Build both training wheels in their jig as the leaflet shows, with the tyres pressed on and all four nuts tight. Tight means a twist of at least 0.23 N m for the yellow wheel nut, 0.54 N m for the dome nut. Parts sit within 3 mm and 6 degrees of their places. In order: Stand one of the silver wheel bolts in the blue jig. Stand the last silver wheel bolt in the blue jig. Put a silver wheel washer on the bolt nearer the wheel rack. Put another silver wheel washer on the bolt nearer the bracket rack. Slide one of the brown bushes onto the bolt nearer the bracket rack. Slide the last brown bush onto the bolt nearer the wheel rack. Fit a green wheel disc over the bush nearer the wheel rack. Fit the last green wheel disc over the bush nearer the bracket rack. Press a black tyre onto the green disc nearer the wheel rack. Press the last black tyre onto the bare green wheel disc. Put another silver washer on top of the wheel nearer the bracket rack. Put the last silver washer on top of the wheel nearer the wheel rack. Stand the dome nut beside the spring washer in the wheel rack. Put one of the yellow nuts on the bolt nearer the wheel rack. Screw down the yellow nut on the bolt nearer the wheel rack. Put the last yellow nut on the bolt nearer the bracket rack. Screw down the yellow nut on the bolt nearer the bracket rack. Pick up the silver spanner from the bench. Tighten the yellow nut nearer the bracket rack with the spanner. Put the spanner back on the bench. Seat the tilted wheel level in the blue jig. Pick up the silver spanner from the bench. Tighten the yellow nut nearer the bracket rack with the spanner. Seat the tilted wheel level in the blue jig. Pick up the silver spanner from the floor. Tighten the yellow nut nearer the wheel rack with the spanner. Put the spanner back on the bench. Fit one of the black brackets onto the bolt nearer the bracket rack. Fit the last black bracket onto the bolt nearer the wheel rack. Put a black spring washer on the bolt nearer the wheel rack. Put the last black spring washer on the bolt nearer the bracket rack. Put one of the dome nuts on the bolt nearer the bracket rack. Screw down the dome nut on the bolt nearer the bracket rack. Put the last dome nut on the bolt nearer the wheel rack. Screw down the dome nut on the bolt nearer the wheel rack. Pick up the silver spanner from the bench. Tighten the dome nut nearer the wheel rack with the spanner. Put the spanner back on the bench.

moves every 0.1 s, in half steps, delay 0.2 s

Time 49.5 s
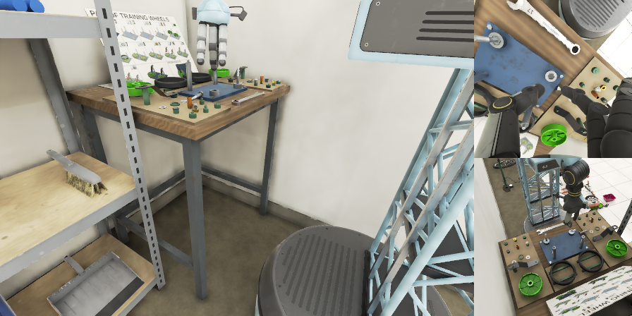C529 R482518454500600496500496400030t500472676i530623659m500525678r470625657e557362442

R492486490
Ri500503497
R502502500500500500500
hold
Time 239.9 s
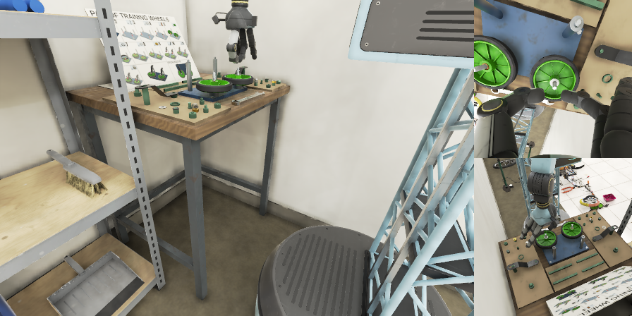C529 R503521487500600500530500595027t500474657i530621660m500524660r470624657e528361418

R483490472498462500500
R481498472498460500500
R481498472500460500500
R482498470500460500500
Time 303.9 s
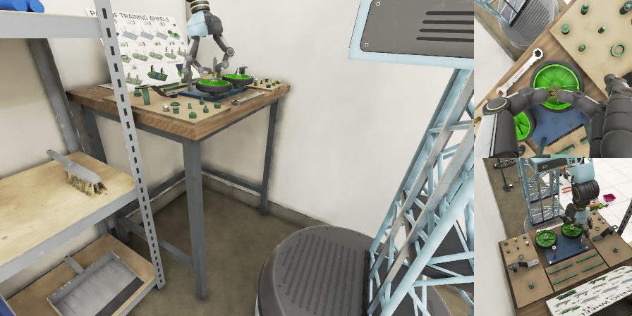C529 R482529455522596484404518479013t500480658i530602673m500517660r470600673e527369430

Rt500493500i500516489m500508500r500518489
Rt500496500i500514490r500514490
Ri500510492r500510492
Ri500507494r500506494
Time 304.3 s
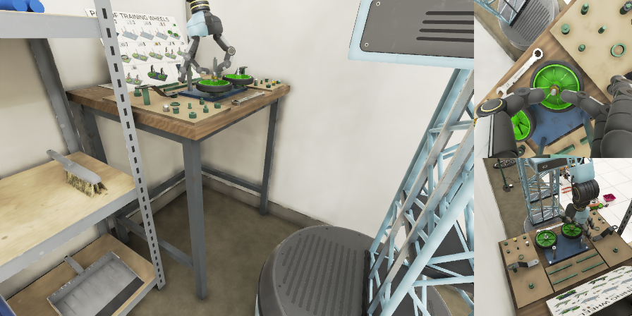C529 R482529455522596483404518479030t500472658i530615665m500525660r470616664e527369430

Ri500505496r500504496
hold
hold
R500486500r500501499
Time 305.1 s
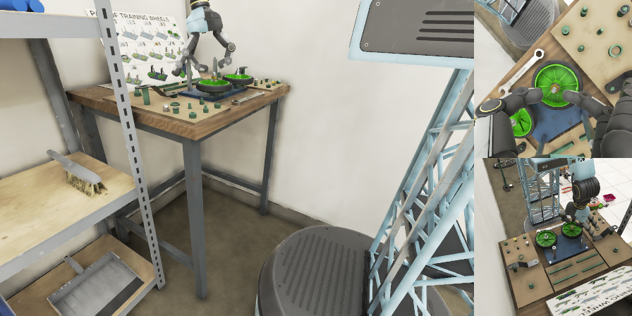C529 R482525456521597485404517476034t500470658i530625657m500528660r470624657e529367429

R500488498506464511500t500499500m500501500
R502488498505464513500t500495500m500504500
R500490500505464513500t500499500m500501500
R502490498504464513500t500496500m500504500
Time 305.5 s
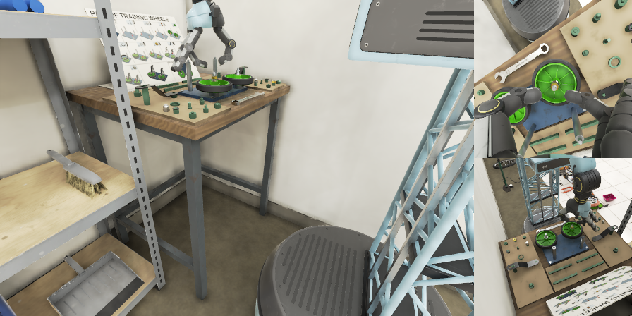C529 R482522455516598493412511454040t500468658i530625657m500531660r470624657e533362426

R500490498504464513500t500499500m500501500
R502488500504466513500t500496503m500504502
R502490500502464513500t500498502m500500499
R500490500499464514500t500496504m500503503
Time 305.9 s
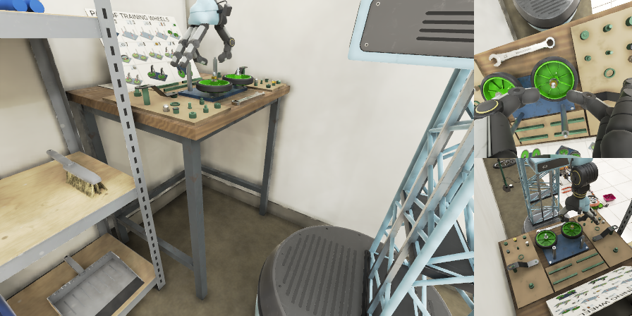C529 R482521455508600499426506433046t500465658i530625657m500534661r470624657e538359425

R502490502500466512500t500494508m500506508
R502494502500480508500t500492511m500505511
R500496500499492504500t500489514m500510514
Rt500489510m500510510
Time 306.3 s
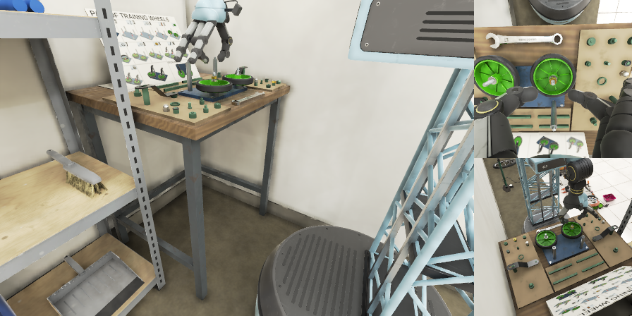C529 R482519455500600500442501418058t500458666i530625657m500540668r470624657e545357426

Rm500509506
Rm500504502
hold
Rt500495501i500496503m500505501r500496503
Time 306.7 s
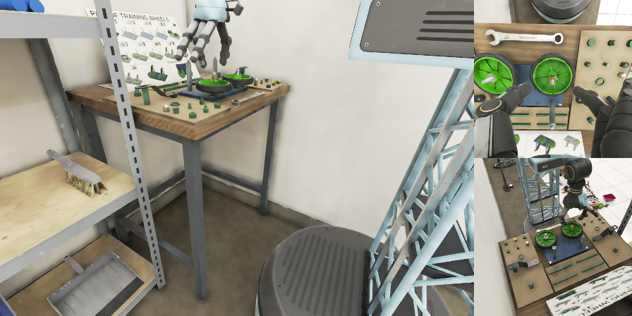C529 R482519455500600500443500418080t500447676i530625657m500550678r470624657e545357426

Rt500483503i500486511m500516503r500486511
Rt500469502i500478516m500531502r500475518
Rt500467499i500474516m500532499r500473517
Rt500478498i500478512m500520498r500478512
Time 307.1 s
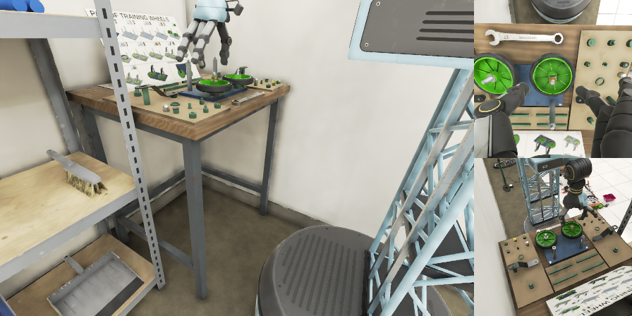C529 R482519455500600500443500418110t500432679i530614666m500566681r470613666e545357426

Ri500485507m500513497r500487506
Rt500493498i500493503
Rt500495498m500504499
Rt500498499i500498501m500499500r500498501
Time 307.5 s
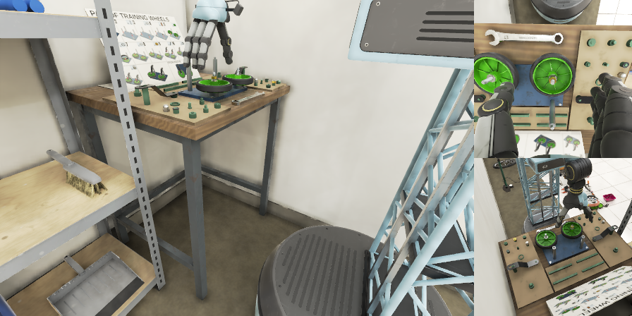C529 R482519455500600500443500418152t500411677i530592678m500589678r470592678e545357426

R500502500500488500500t500504499i500495500m500494500r500494500
R500504500500476500500t500508500i500491500m500491500r500491500
R500506500500468500500t500510500i500489500m500490500r500490500
R500506500500468500500t500510499i500490499m500490499r500490499
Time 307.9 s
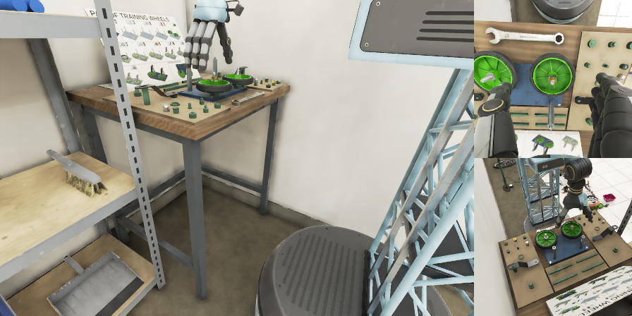C529 R482519455500600500449500414148t500412676i530585679m500584679r470585679e546357427

R500504500500468500500t500509500i500490500m500490500r500490500
R502504500500468500500t500507500i500490500m500490500r500489500
R500504500500468500500t500506500i500489500m500489500r500489500
R500504500500468500500t500506500i500489500m500489500r500489500
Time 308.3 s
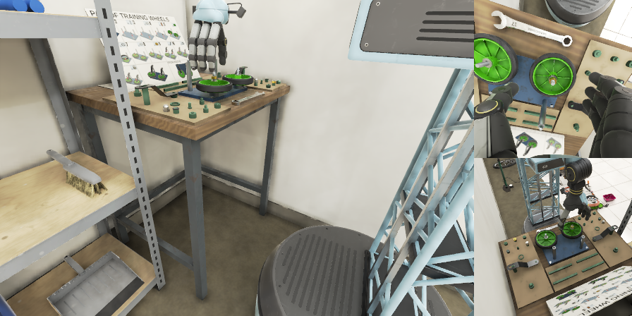C529 R482520455500600500470500404125t500423676i530573678m500572678r470572678e547358430

R500504500500468500500t500507500i500489500m500489500r500489500
R500504498500466500500t500508500i500489500m500489500r500489500
R502504500500468500500t500509499i500489500m500488500r500488500
R500504500500468500500t500509499i500489500m500488500r500488500
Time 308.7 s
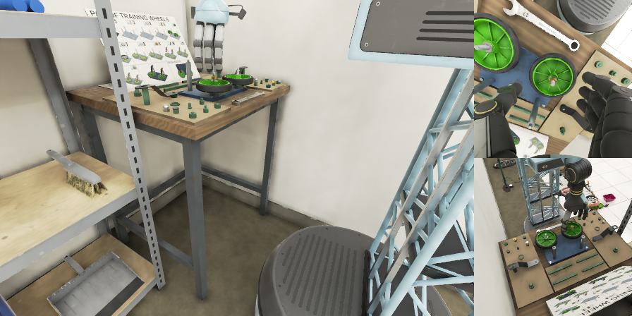C529 R482521455500600500493500400105t500430677i530559678m500559678r470559678e549359433

R500508500500470500500t500510500i500489500m500488500r500488500
R500512500500470500500t500510500i500488500m500489500r500488500
R500514500500472502500t500511500i500488500m500488500r500488500
R500514500500472502500t500511500i500488500m500488500r500488500
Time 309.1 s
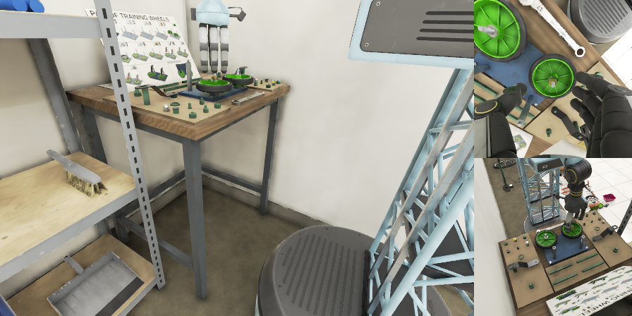C529 R482522455500600500516500401081t500440676i530546678m500545678r470545678e550361436

R500514500500472500500t500510500i500488500m500488500r500488500
R500514500500472500500t500510500i500488500m500489500r500488500
R500514500500472500500t500511500i500494500m500495500r500495500
R502512500500472500500t500512500i500494500m500496500r500495500
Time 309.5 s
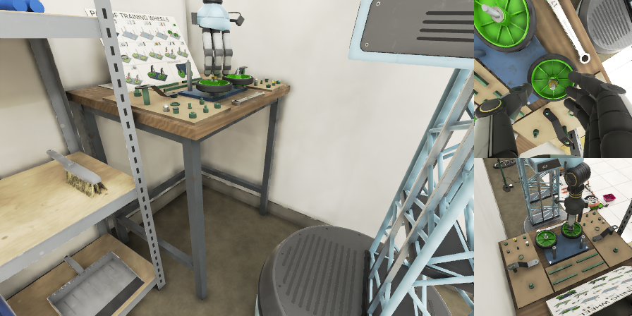C529 R482525455500600500535500406056t500452676i530532678m500531678r470531678e550363440

R500512500500472500500t500512500r500498500
R500514500500472500500t500512500m500498500
R500514500500472500500t500502499i500498499m500498499r500498499
R500512500500472500500t500504499i500497499m500497499r500497499
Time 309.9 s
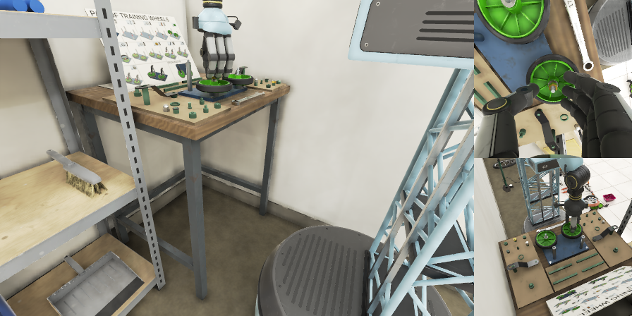C529 R482528455500600500553500415039t500464676i530527678m500527678r470527678e551366443

R500508500500482500500t500503500i500500499m500499500r500499500
R500504498500492500500t500505500i500501500m500501500r500501500
hold
Ri500499500m500499500r500499500
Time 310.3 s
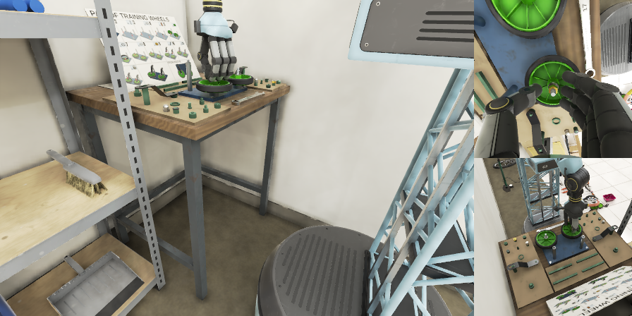C529 R483530455500600500564500423034t500468676i530526677m500526678r470526678e551368445

Ri500501500m500500501r500500501
Rt500504500i500497500m500497500r500497500
Rt500505500i500496500m500495500r500495500
hold
Rt500505500i500496500m500495500r500495500
Rt500505500i500496500m500495500r500495500
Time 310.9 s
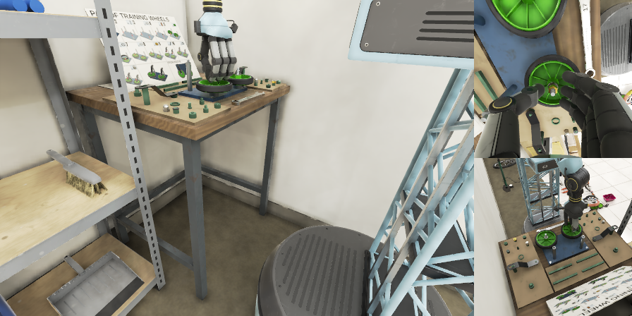C529 R483530455500600500564500423026t500474676i530523678m500523678r470523678e551368445

Rm500495500r500495500
Rt500505500i500496500m500495500r500495500
Rt500504500i500496500m500495500r500495500
Rt500501500m500500499r500495500
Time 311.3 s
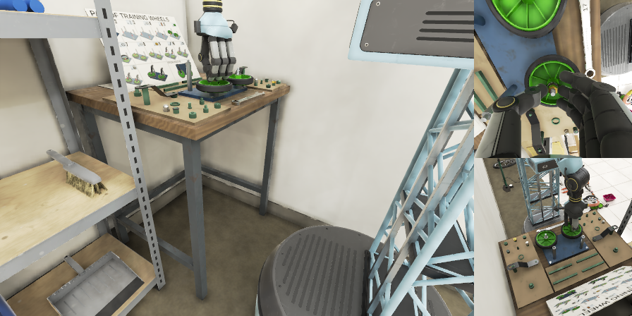C529 R483530455500600500564500423016t500478676i530519678m500518678r470517678e551368445

Rt500499500i500496500m500500499r500495500
Ri500496501r500495500
Rr500495500
Ri500495500r500495500
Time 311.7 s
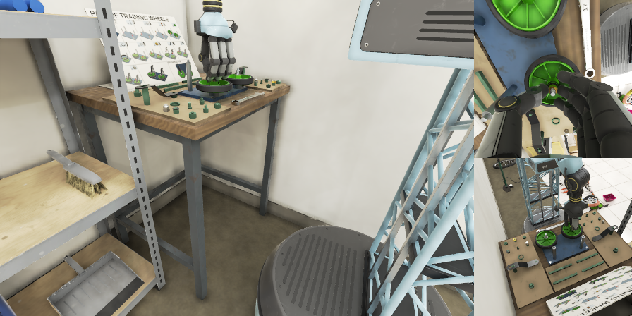C529 R483530455500600500564500423016t500479676i530515678m500518678r470512678e551368445

Ri500494500m500500501
R500500498i500494500
Rt500503499i500499499m500499499
Rt500507498i500499499m500496499r500497499
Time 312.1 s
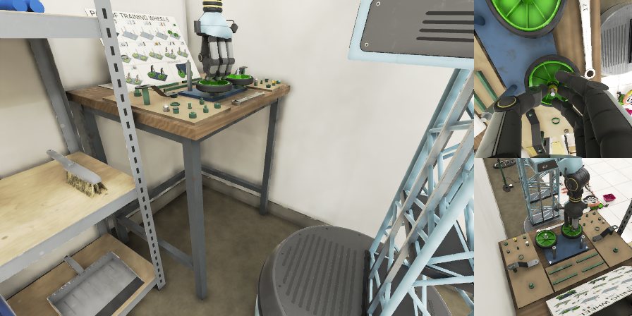C529 R483530455500600500564500423016t500479676i530510678m500518678r470507678e551368445

Rt500509497i500498498m500495498r500496498
Ri500498499
Rm500494498
hold
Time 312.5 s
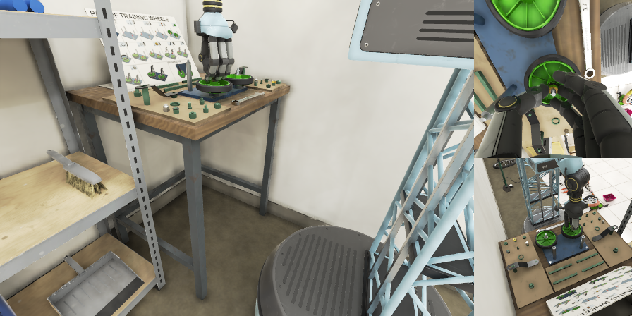C529 R483530455500600500564500423013t500482675i530507677m500518678r470504677e551368445

R502500500500512500500m500493498
R502500500500550500500
R500500500500586500500
R500500500500604500500
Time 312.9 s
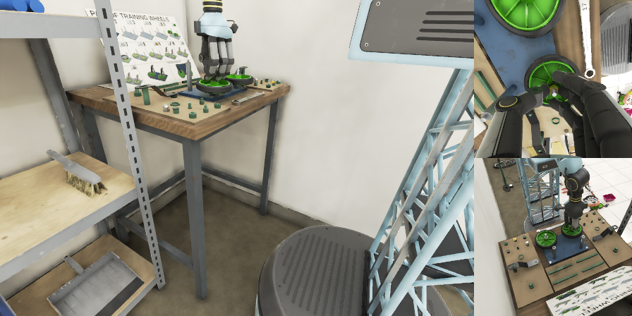C529 R483530455500600500559500420013t500482675i530507677m500518678r470503676e550367444

R500500500500606500500
R502500500500606500500
R500500500500606500500
R500500500500604498500
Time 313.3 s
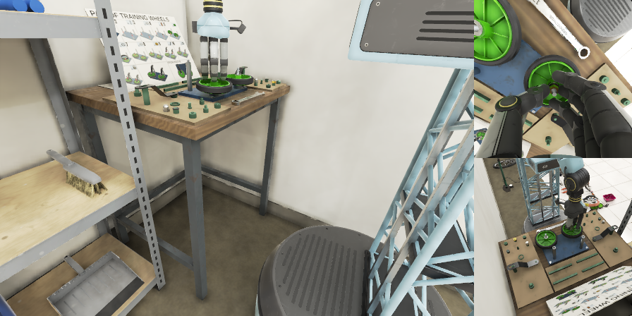C529 R483530455500600499491499400013t500483675i530507677m500519678r470503676e543364436

R500500500500604498500
R500500500500604498500
R500500500502606500500
R500500500502606500500
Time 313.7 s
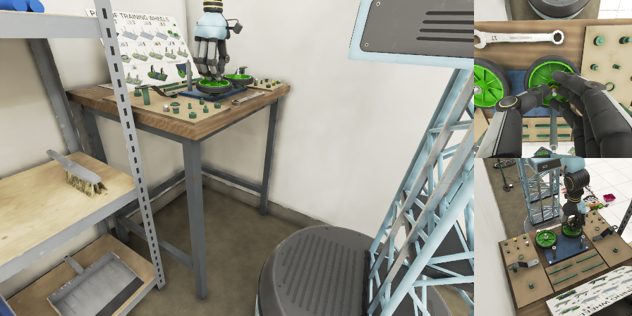C529 R482530455500600499426500433013t500483675i530506677m500519678r470503676e536362428

R500500500500606500500
R500500500500604500500
R500498500500592500500
R500498498500556500500
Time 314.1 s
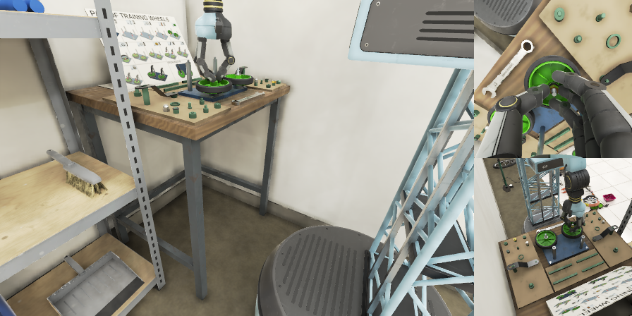C529 R483530455500600500400500501013t500483675i530506677m500519678r470503676e530361420

hold
Rt500504499m500492497
hold
R500500498500500498500
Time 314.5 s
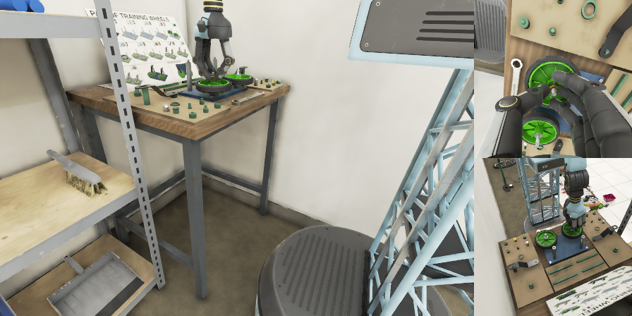C529 R483530456499600500406499535013t500483675i530506677m500519678r470503676e528361417

R500500500500530498500
R500500500500570500500
R500500500500596500500
R500500500500604500500
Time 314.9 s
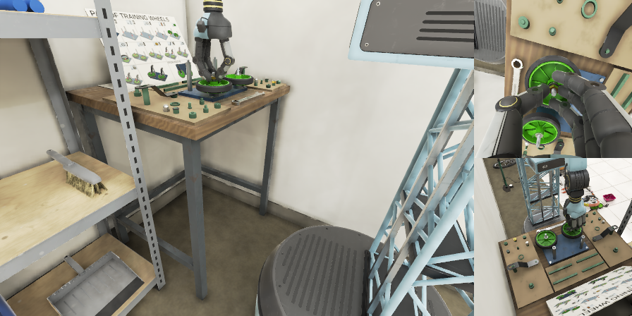C529 R483530456500600500412500547013t500482675i530506677m500518678r470503676e525361415

R500500500500606500500
R500500500500606500500
R500500500500606500500
R500500500500604500500
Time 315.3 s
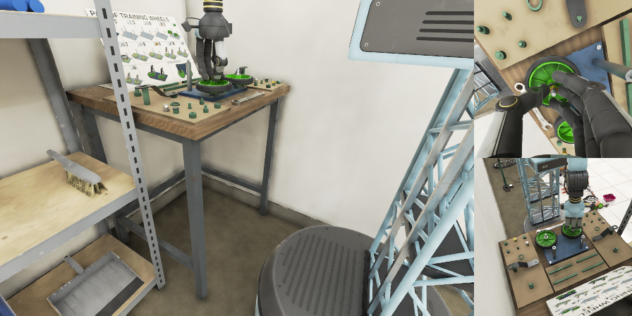C529 R483530455500600500466500594013t500482675i530506677m500518678r470503676e519362407

R500500498500604498500
R500500500500606498500
R500500500500606500500
R500500500502604500500
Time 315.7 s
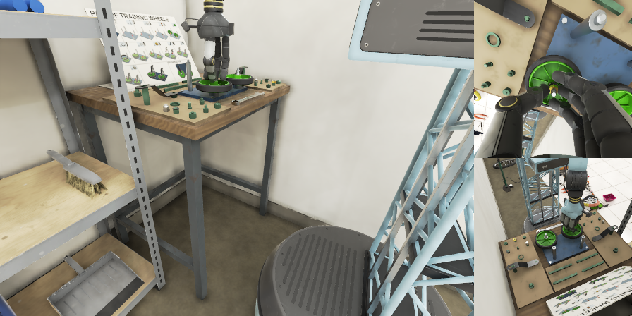C529 R483530455500600500539500592013t500482675i530506677m500518678r470503676e512364399

R502500500500604498500
R500498500500604498500
R500500500500576500500
R500500500502536500500e484510478
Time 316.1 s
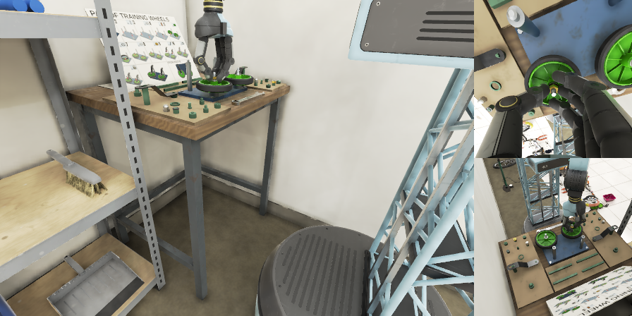C529 R483530455500600500591500541013t500482675i530506677m500518678r470503676e505368390

hold
hold
hold
Rt500503499m500495498
